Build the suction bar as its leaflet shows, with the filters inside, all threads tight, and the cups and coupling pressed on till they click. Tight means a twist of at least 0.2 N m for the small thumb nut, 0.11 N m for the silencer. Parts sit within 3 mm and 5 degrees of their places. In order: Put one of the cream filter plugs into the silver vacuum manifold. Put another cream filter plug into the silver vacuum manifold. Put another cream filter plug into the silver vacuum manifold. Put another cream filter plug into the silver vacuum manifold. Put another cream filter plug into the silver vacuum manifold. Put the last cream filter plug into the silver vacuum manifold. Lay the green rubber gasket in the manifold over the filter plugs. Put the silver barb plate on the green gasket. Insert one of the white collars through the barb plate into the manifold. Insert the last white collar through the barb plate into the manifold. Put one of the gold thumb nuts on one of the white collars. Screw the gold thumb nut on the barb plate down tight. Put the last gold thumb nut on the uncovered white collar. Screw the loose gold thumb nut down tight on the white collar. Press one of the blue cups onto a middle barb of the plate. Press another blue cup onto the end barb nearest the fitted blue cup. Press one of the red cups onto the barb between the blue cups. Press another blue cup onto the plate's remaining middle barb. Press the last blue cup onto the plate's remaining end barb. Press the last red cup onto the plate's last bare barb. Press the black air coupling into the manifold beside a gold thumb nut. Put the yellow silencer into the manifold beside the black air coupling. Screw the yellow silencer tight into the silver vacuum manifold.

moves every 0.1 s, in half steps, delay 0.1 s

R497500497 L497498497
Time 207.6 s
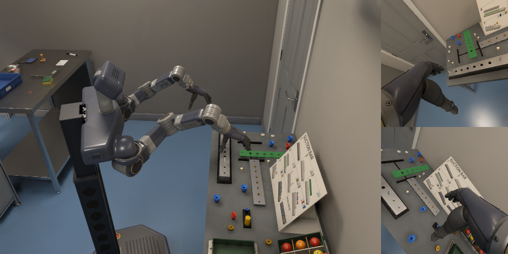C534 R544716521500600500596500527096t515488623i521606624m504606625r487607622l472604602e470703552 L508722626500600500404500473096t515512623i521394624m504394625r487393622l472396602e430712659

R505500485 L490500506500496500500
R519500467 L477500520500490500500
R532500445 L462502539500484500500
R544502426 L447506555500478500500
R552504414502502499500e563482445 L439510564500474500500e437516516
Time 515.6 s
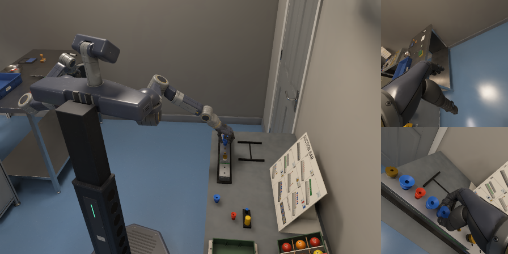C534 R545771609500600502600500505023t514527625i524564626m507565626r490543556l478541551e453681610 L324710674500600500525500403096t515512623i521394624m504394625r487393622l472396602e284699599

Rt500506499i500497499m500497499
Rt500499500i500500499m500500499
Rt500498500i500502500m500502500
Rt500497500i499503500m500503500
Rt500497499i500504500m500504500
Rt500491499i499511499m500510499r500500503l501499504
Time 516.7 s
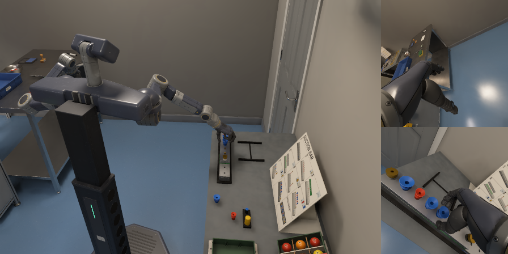C534 R545770609500600502600500505045t515517624i524577625m507577625r490541563l478540557e453680610 L324710674500600500525500403096t515512623i521394624m504394625r487393622l472396602e284699599

R499470487r500500502e497478500
R497468481
R495474470500502500500r500499501l501500501
R492482446r500499501
R486492424498504501500
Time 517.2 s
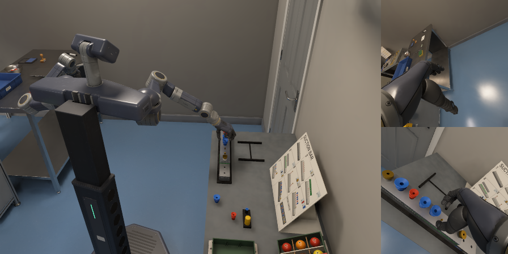C534 R544763602500600502600499504045t515517624i524577625m507577625r490541565l479539559e451676610 L324710674500600500525500403096t515512623i521394624m504394625r487393622l472396602e284699599

R483498405498504501500r500500501e496526501 Le500498503
R481500397500504500500e499542498
R481504394500504500500e506548498
R481506394500504500500
R481508391500506500500
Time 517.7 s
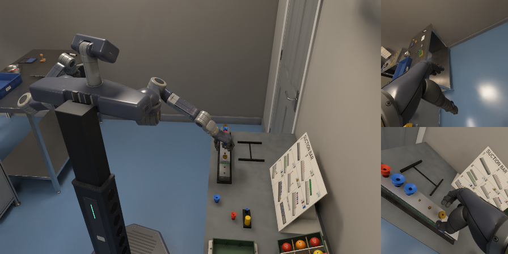C534 R538764574500600502600500500045t515517624i524577625m507577625r490541566l479540559e452688610 L324710674501600500525500403096t515512623i521394624m504394625r487393622l472396602e284698599

R483510393500506500500e533560487
R481516394498504501500e541560483
R481518394498504501500e545564476
R481520394500506500500e550566469
R480524395500506500500e554566461
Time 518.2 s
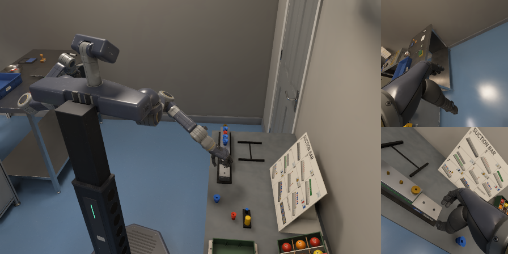C534 R533768546501600501600499495045t515517624i524577625m507577625r490541566l479540559e463706604 L324710674501600500525500403096t515512623i521394624m504394625r487393622l472396602e284699599

R480526395e555566454
R481526397498504501500e553566445
R481530400498506501500e549562441
R482532407e542558439
R486534427500504500500e529544448
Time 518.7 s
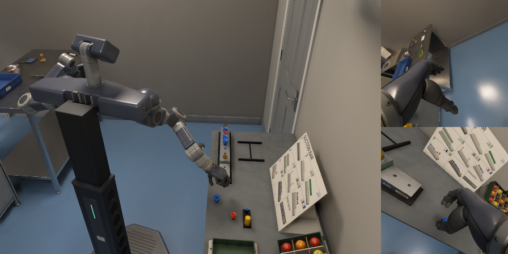C534 R528775518500600500600500491045t515517624i524577625m507577626r490541566l479540559e477723588 L324710674501600500525500403096t515512623i521394624m504394625r487393622l472396602e284699599

R492532451
R496518477
R499506493
hold
hold
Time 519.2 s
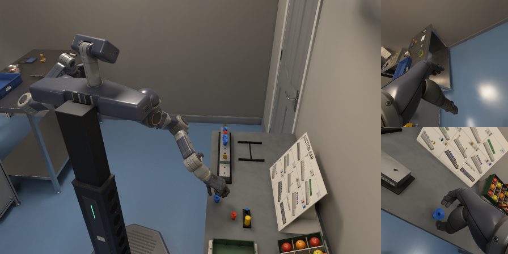C534 R527780512500600500600500490045t515517624i524577625m507577626r490541566l479540559e479728583 L324710674500600500525500403096t515512623i521394624m504394625r487393622l472396602e284699599

R499514498
R499528498
R500530497
R500522497
R500512500
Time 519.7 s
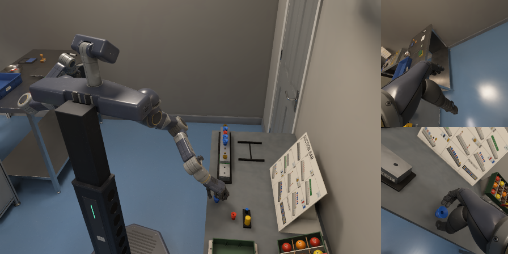C534 R526786512500600500600500490045t515517624i524577625m507577625r490541566l479540559e477729583 L324710674500600500525500403096t515512623i521394624m504394625r487393622l472396602e284699599

hold
hold
Rt500504500i500496500m500495500
R500500497t500512500i500488500m500488500
Rt500512500m500488500
Rt500511500i500488500m500487500
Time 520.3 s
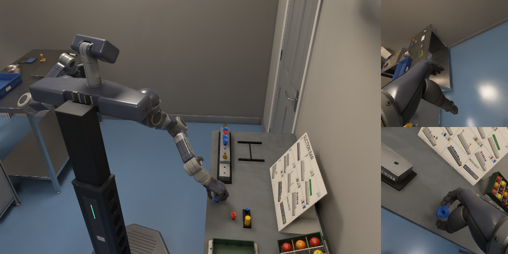C534 R526786512500600500600500490030t515524624i524569625m507569626r490541566l479540559e477729583 L324710674500600500525500403096t515512623i521394624m504394625r487393622l472396602e284699599

Rt500502500i500498500m500499499
Rt500504498m499498498r500500499
Rt501509497i499498498m499497497r500500497l500500498
Rt501512497i499496498m500494498
R502498499t501510498i499495499r500500497l501500497
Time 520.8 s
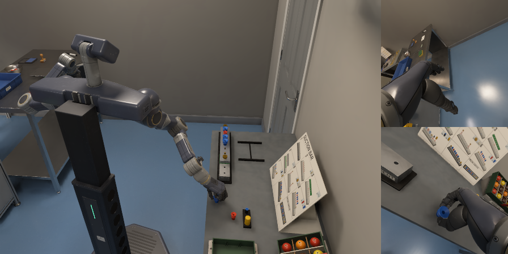C534 R526786512500600500600500490024t515527624i524566625m506566625r490541564l479540558e477729583 L324710674500600500525500403096t515512623i521394624m504394625r487393622l472396602e284699599

R502484506i499495499r500500497
R503468516500498500500t500509498r500500497l501500498e502482517
R510458539500494500500r500500497l500500498e494468532
R514456562500492500500e481460546
R516460579500490500500t500510498i500495499m499494498r500500497l500500498e470452553
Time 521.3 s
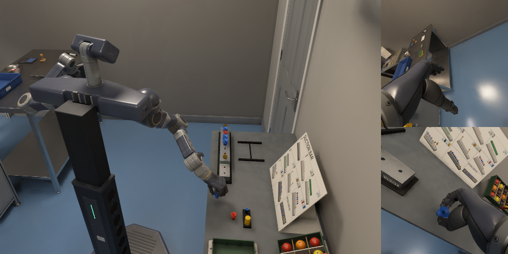C534 R528779519500600500600500493022t515528624i523565625m507565625r490540560l479540555e475723590 L324710674500600500525500403096t515512623i521394624m504394625r487393622l472396602e284698599

R518462588500490500500e461448553
R521464591500488500500r500501498l500501498e457446548
R520466589500488500500e458444543
R523466589501488502500
R523468589501488502500r499501499l500501499
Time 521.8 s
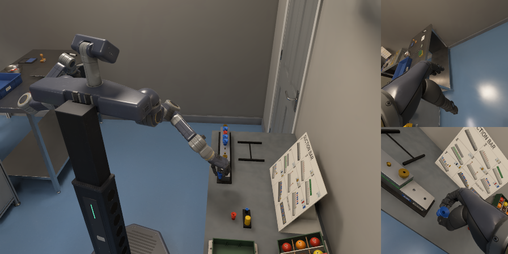C534 R533769543500600499600500504020t515529624i524564625m506564625r491541557l479541552e464708603 L324710674500600500525500403096t515512623i521394624m504394625r487393622l472396602e284698599

R521468591502488499500e458446529
R521468591502488499500
R522472592500488500500i499496499r500501499
R521480593500488500500e467458513
R521492591500490500500e474464510
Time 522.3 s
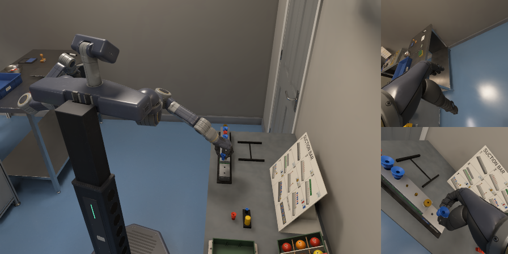C534 R539760569500600500599500515020t515529624i524563625m506564625r490542556l478542551e454695608 L324710674500600500525500403096t515512623i521394624m504394625r487393622l472396602e284699599

R521504585500490500500e481476506
R516518563500492500500t500510497i499496499m500494498r500501500
R509524540502494499500
R505518517
hold
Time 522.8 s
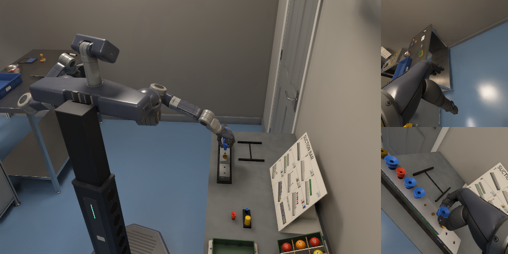C534 R543764588500600500597500522019t515529624i523563625m506564625r490543556l478542551e451693609 L324710674500600500525500403096t515512623i521394624m504394625r487393622l472396602e284699599

hold
hold
hold
R500508497503500503500
R502516496505500503500
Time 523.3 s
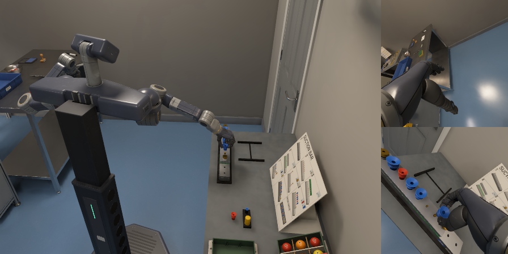C534 R543765588500600501597500522023t515527624i523564625m506565625r490543556l478542551e451694609 L324710674501600500525500403096t515512623i521394624m504394625r487393622l472396602e284699599

R502520496
R500518497
R500518497
R502516499
hold
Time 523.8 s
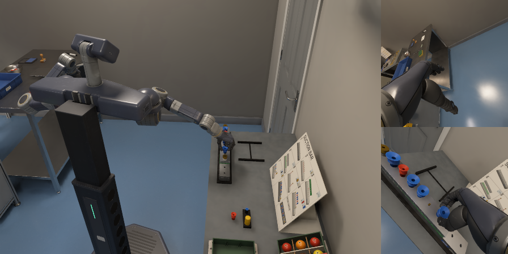C534 R543770588499600502597500522023t515527624i524565625m506565625r490543556l478542551e452697608 L324710674500600500525500403096t515512623i521394624m504394625r487393622l472396602e284699599

R500502497
hold
hold
R500504497t500517496i499492498m500491498
R500508497t502529489i498485495m500485494r500499501l500500501
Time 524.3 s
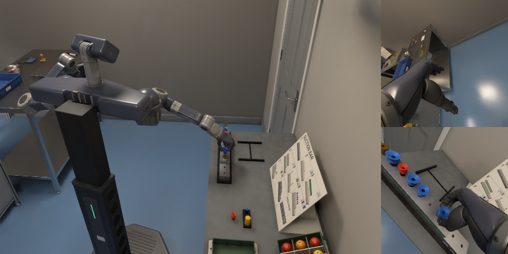C534 R543770588499600502597500522023t515527624i524565625m506565626r490543556l478542551e452698608 L324710674500600500525500403096t515512623i521394624m504394625r487393622l472396602e284699599

R500510497t504541481i497479492m499479490
R500510497m499478490e506498500
R500514497r499501499l500500499e506498500
R500518497e503508497
R500524497500500503500i497479492
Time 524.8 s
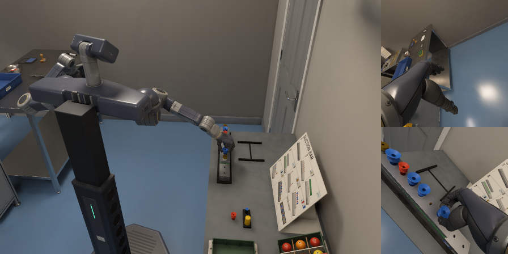C534 R543771588500600503598499522021t514529624i524564625m504565625r490543556l478542551e452698608 L324710674501600500525500403096t515512623i521394624m504394625r487393622l472396602e284698599

R500528497
Rt506540481m501479490
hold
R502524496
hold
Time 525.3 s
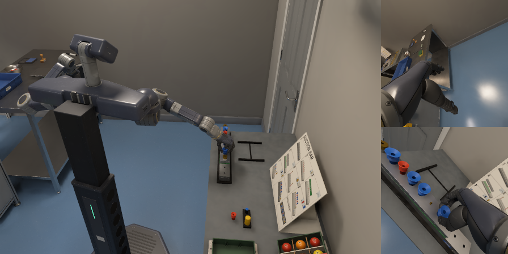C534 R543772587500600503598499522020t515529624i526562625m507564625r489543556l478542551e453699607 L324710674501600500525500403096t515512623i521394624m504394625r487393622l472396602e284698599

R500522497t505537483i495483493m498480491
R499514498t504533487i495485495m499483493
R500506497t504530489i495487496m500484494
R500498497t504527490i496488496m501485494
R500490497t503526491m499486495
Rt503525492i497488496m499487495
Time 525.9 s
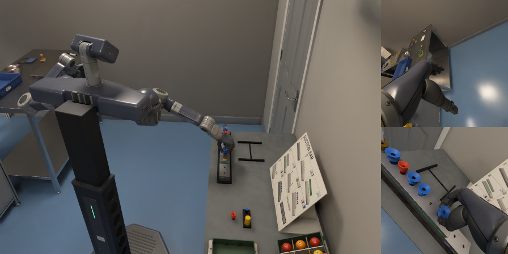C534 R543772588499600502597501522022t515528624i525564625m506565625r489543556l478542551e453698608 L325710674500600500525500403096t515512623i521394624m504394625r487393622l472396602e284699599

Rt503524492
R499492496t503524492i498489496
Rm500488495
Rt502518495i498492498m500491497
Rt500506499i499497499m500497499
Rt500499500i499501500m500501500
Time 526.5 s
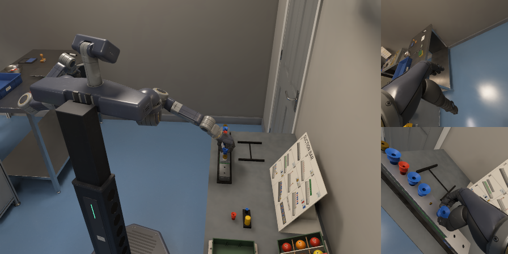C534 R543771588499600502597501522023t514527624i525564626m505565626r489543556l478542551e452698608 L325710674500600500525500403096t515512623i521394624m504394625r487393622l472396602e284699599

Rt500498500i500502500m500502500
Rt500497500i500503500m500503500
Rt500497500i500503500m500504500
Rt500491499i499511499m500510499r500498503l501498502
Rt501493499i499509499m501508499r500499503l501498505
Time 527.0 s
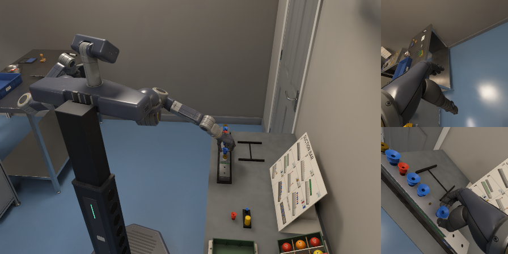C534 R543770587499600502598501522035t514521624i525571626m505572626r489543557l478541551e452698608 L324710674501600500525500403096t515512623i521394624m504394625r487393622l472396602e284699599

Rt501496500i499506500r500498506l501499504
Rm501501500r500500504l500500503
R500498497
R500484494r500500502l500500502
R501468489500502500500r500500502
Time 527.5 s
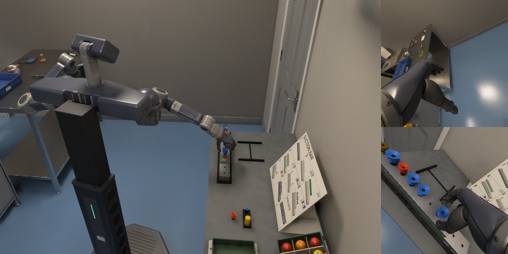C534 R543769587499600502597501522045t515517624i524577626m506577625r490541563l478540556e452697608 L324710674500600500525500403096t515512623i521394624m504394625r487393622l472396602e284699599

R500466479500504500500l501500502
R501474467500508500500r500500502e507480505
R502484442500514500500e520490501
R502492418500518500500l500500501e529506496
R502498400500522500500r500499501e539514493
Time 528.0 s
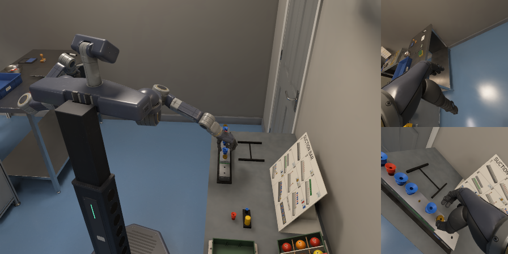C534 R543763575499600502599500512045t515517624i524577626m506577625r490541565l479540559e456694608 L324710674501600500525500403096t515512623i521394624m504394625r487393622l472396602e284699599

R503500391500526500500l500499501e549514489
R502504387498526501500e553522485
R502506387498526501500e558524481
R502508387499526498500e561524476
R500510388499526498500e564524470
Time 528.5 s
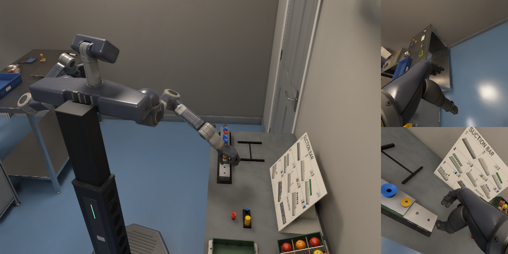C534 R544764545500600502599500487045t515517624i524577626m506577625r490540566l478539560e472700603 L324710674501600500525500403096t515512623i521394624m504394625r487393622l472396602e284699599

R501514390500526500500e565528464
R503516388500526500500e567528458
R501520390498526501500e564526452
R501522390497526500500e560526447
R500524391499526498500e559524443
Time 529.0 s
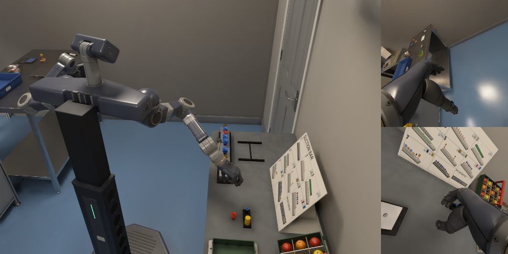C534 R544769514500600501593500463045t515517624i524577626m506577625r490540566l478539560e490708590 L324710674500600500525500403096t515512623i521394624m504394625r487393622l472396602e284698599

R501526392499526498500e556522437
R501528395498526501500e550522435
R501530401498524501500e542520436
R499534423499518498500e529518448
R499532450499512498500
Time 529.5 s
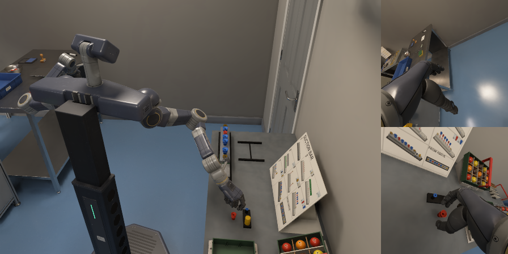C534 R544777488500600501583501444045t515517624i524577626m506577625r490540566l478539560e504713573 L325710674500600500525500403096t515512623i521394624m504394625r487393622l472396602e284699599

R500518476
R499504493
R499500498
hold
R499502498t500504500i500496500m500496500
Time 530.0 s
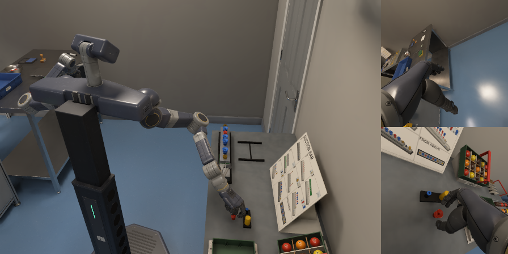C534 R544780485500600500581500442045t515517624i524577626m506577625r490540566l478539560e504715571 L324710674500600500525500403096t515512623i521394624m504394625r487393622l472396602e284698599

R500516500i500498500m500498500
R500528500i500497500m500497500
R500530500t500503500i500498500
R499524498t500505499i500496499m500497499r500500497l501501498
R499514498t499500500i500499500m500499500r501500500l501500500
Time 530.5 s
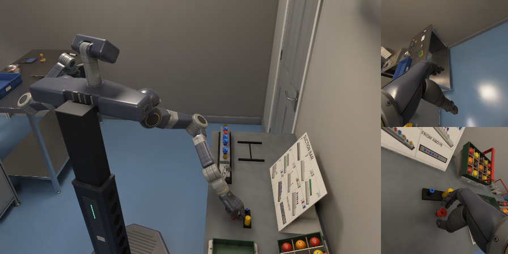C534 R544786485500600500581500442035t515523624i524572625m506572625r490540565l478539559e502718570 L324710674500600500525500403096t515512623i521394624m504394625r487393622l472396602e284698599

Rt500499500r500500501
Rl500500501
Rt500499500
Rt500504500i500495500m500496500
Rt500505500m500495500
Ri500494500m500495500
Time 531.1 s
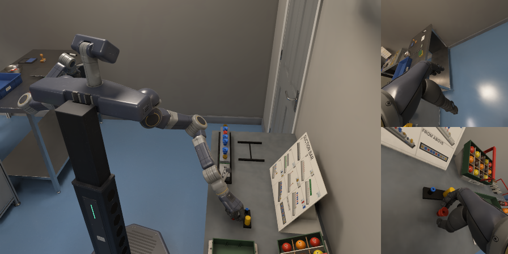C534 R544786485500600500581500442029t515525624i524568626m506569625r490540566l479539560e502718570 L324710674500600500525500403096t515512623i521394624m504394625r487393622l472396602e284698599

Rt500504500i500494500m500495500
Rt500504500i500494500m500495500
Rt500504500i500494500m500495500
Rt500504500i500494500m500495500
Rt500499500i500499500m500495500
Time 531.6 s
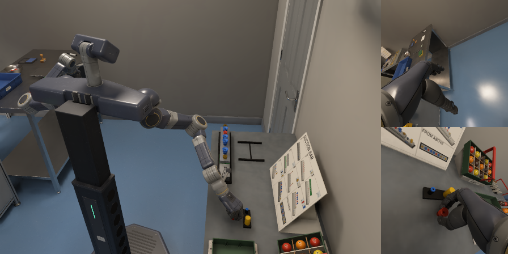C534 R544786485500600500581500442018t515529625i524561626m506562626r490540566l479539560e502718570 L324710674500600500525500403096t515512623i521394624m504394625r487393622l472396602e284698599

Rt500503499i500498499m500499499
Rt501508498i499496499m500498499r500500498l500500499
R500498500t501510497i499496498m500498498r500500497l501500497
R499484508500498500500e502488511
R499468520500496500500i499495498m500496498r500500497l501501497e499480523
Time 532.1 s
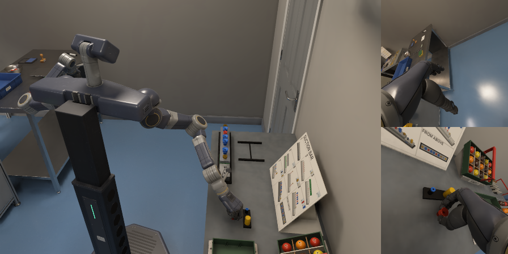C534 R544785486500600500582500442015t515531624i524560625m506561625r490540564l479539557e502717571 L325710674500600500525500403096t515512623i521394624m504394625r487393622l472396602e284699599

R500460545500490500500r500500497e485480540
R501462571500484500500t500508499i499494499l500500498e472478556
R500466588500480500500t500508498r500500497l500500498e460476564
R498470595500478500500t501510498m499496499l500500498e452476566
R499472596500478500500t502511497i499494498m499495498r500501497l500501498e448474562
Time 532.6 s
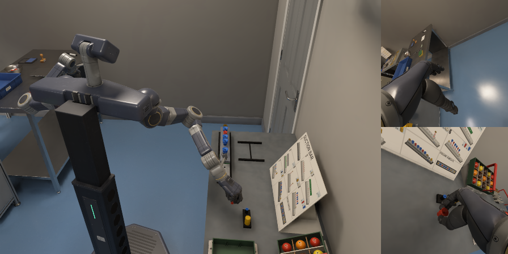C534 R544775506500600499589499455014t515531624i523559626m506561625r490540560l479540554e494711586 L324710674500600500525500403096t515512623i521394624m504394625r487393622l472396602e284698599

R499474596501478502500l500501498e445472559
R498474598501478502500r500501498l500501498e444466555
R499476599501478502500m500496499r500501498
R501476598503480500500
R501476598502480499500e440466537
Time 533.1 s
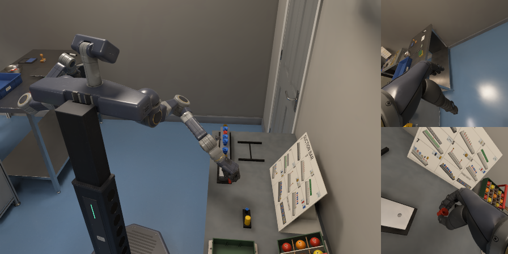C534 R544768534500600500597500474012t515532624i524559625m506560625r490541556l478541551e477703600 L324710674500600500525500403096t515512623i521394624m504394625r487393622l472396602e284699599

R501476598500478500500t501510497i499494498r500502499e441462533
R501476598501478502500e444458530
R501476598501478502500e447456525
R501476598500478500500e448460519
R501476598500478500500e449462515
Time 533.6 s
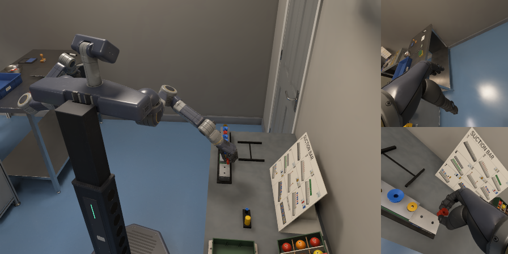C534 R544761562500600500600500495012t515532624i524559625m506560625r490543556l478541551e461692608 L324710674500600500525500403096t515512623i521394624m504394625r487393622l472396602e284699599

R501476598501478502500e457464511
R501482598501478502500e463464509
R501490598500478500500e463474506
R501508592500480500500e470494502
R501526579502482499500e483510499
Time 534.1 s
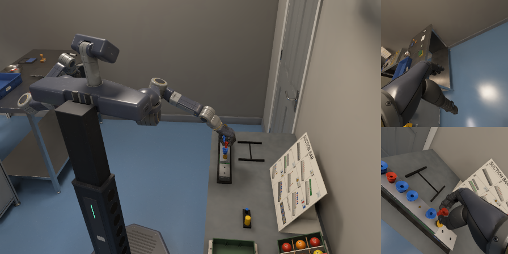C534 R544758589500600499599500515012t515532624i524559625m506560625r490543556l478541551e451685610 L324710674500600500525500403096t515512623i521394624m504394625r487393622l472396602e284698599

R501536555503486500500
R499536533501492502500
R501524513
hold
hold
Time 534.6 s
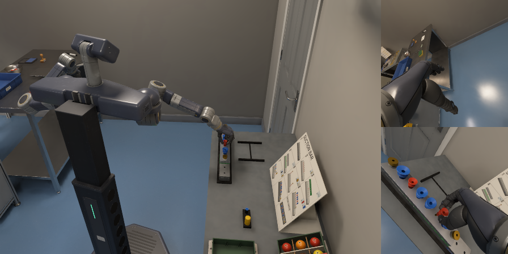C534 R544765598499600500598501522013t515532624i524559626m506560625r490543556l478541551e450688610 L324710674500600500525500403096t515512623i521394624m504394625r487393622l472396602e284699599

hold
hold
R503506497502500496500
R505510496
R502514496502500496500
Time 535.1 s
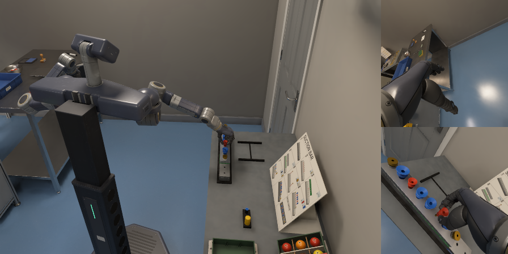C534 R544767598501600500597499522014t515531624i524560626m506561625r490543556l478541551e449690609 L324710674500600500525500403096t515512623i521394624m504394625r487393622l472396602e284699599

R502516496
R500516497500500500500
R500516497
hold
hold
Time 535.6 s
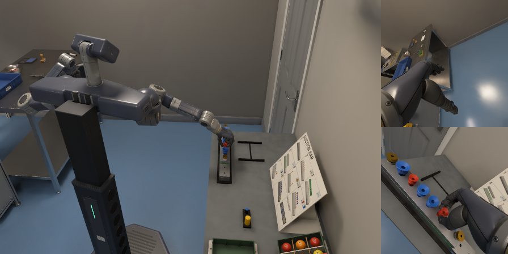C534 R544770598502600501597498522015t515531624i524560626m506561625r490543556l478541551e449694609 L324710674500600500525500403096t515512623i521394624m504394625r487393622l472396602e284699599

R502500499
hold
Rt502515496i498491497m500493497r499500501
R502502496t504525491i497486495m500488495
R502506496t505534485i497482492m500484492
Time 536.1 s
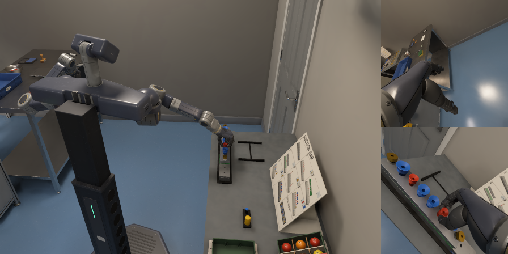C534 R545771598502600501597498522014t515531624i524559626m506560625r490543556l478541551e449694609 L324710674501600500525500403096t515512623i521394624m504394625r487393622l472396602e284699599

R500510497
R502510499i496482492r500500499
R502512499i495483493
R500518497l500501500
R500522497e504506499
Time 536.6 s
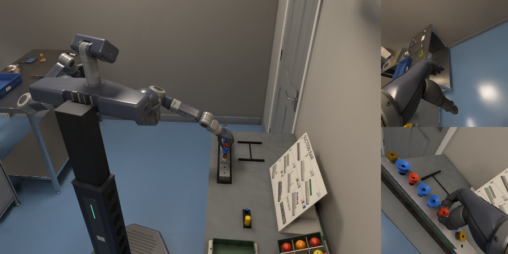C534 R545772598503600501597497522013t515532624i524559625m508560625r490543556l478541551e449696608 L324710674501600500525500403096t515512623i521394624m504394625r487393622l472396602e284698599

R502526499
R503526497
hold
hold
R500516497t504531487i497485494m498487494
R500506497t503528489i498487495m498488495
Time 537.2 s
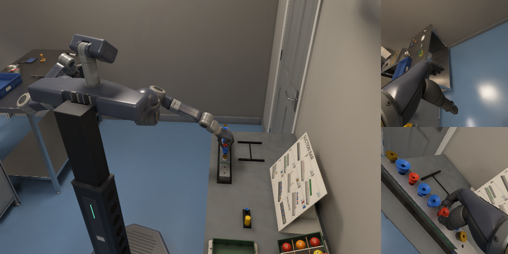C534 R545772598503600501598497522013t515531624i524558625m508560624r490543556l478542551e450695608 L324710674501600500525500403096t515512623i521394624m504394625r487393622l472396602e284698599

R500498497t503526490i498488495m498489495
R500492497t503525491m499489496
R500490497t503524492i497489496m499490496
hold
Rt503523492i497489496
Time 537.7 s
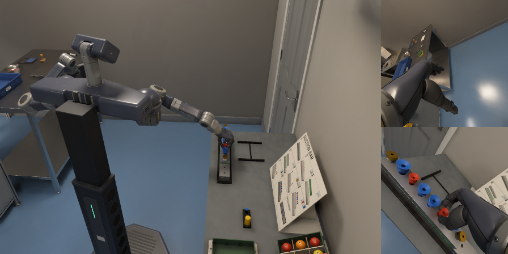C534 R545772598502600501597498522014t514531624i524558625m506560625r490543556l478542551e449694609 L324710674500600500525500403096t515512623i521394624m504394625r487393622l472396602e284699599

hold
Rt502517495i498491497m500492497
Rt501506499i500497499m500497499
Rt500499500i500501500m500501500
Rt500498500i500502500m500502500
Rt500498500i500503500m500503500
Rt500497500i500504500m500504500
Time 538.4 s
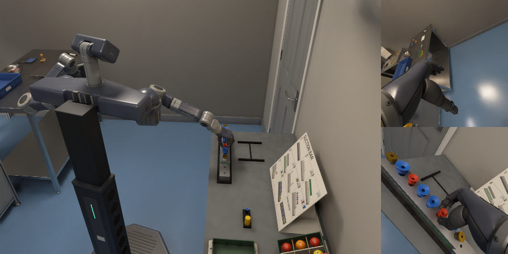C534 R545770598503600501597497522020t514527625i524561626m506562626r490543556l478542551e449694609 L324710674500600500525500403096t515512623i521394624m504394625r487393622l472396602e284699599

R500502497t500491499i500513499m500510499r500498503l501498503
Rt500494500i499511500m500509500r500499503l500499503
Ri499507500m500506500r500498507l500499504
Rr500500504
R500498497t501501500r500500503l501498504
